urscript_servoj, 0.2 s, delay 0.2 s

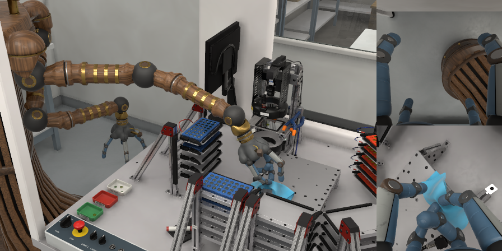R joints 3 90 104 49 87 44 -9, 928 -716 946, 41 -40 -82, -58 59 -57, 2, tips 0 -47 179, 11 0 173, 0 -26 114, -11 0 173. L joints -101 57 113 117 -50 -88 66, 440 13 687, 0 0 -100, 0 -100 0, 195, tips 0 110 179, 110 0 179, 0 -110 179, -110 0 179. Torso joints 294. Camera 320 -1954 1950, 20 85 -49, 97 -23 -1
servoj([0.0591, 1.5623, 1.8232, 0.8574, 1.5158, 0.7698, -0.1641]) # right
rq_move(253) # right
set_thumb([0.000, -0.047, 0.179]) # right
set_index([0.011, 0.000, 0.173]) # right
set_middle([0.000, -0.026, 0.114]) # right
set_ring([-0.011, 0.000, 0.173]) # right
servoj([-1.7630, 0.9880, 1.9702, 2.0495, -0.8774, -1.5339, 1.1514]) # left
rq_move(0) # left
set_thumb([0.000, 0.110, 0.179]) # left
set_index([0.110, 0.000, 0.179]) # left
set_middle([0.000, -0.110, 0.179]) # left
set_ring([-0.110, 0.000, 0.179]) # left
set_torso([0.294])

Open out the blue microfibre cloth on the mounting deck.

servoj([0.0630, 1.5483, 1.8247, 0.8456, 1.5176, 0.7606, -0.1558]) # right
rq_move(252) # right
set_index([0.000, 0.000, 0.165]) # right
set_middle([0.000, -0.026, 0.113]) # right
set_ring([0.001, 0.000, 0.166]) # right
